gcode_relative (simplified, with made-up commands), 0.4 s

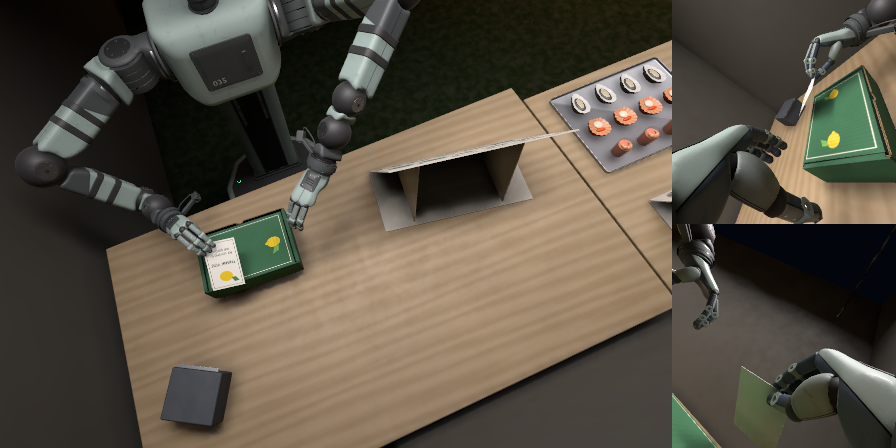R 500 -188 941, 79 50 -35, 32 15 94, 0, tips 13 35 104, 18 44 105, 4 42 105, -10 39 101. L 504 42 953, 16 -21 -97, -59 76 -26, 70, tips 13 2 105, 18 -80 106, 4 -81 105, -11 -81 102. Base. Camera 863 42 1732, -36 7 -93, 35 93 -6

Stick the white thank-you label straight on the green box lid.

T1 G91 G1 X-31.9 Y23.0 Z-11.9 A1.0 B-0.9 C3.5 S0.0
T2 G91 G1 X0.0 Y0.0 Z0.0 A0.0 B0.0 C0.0 S69.8
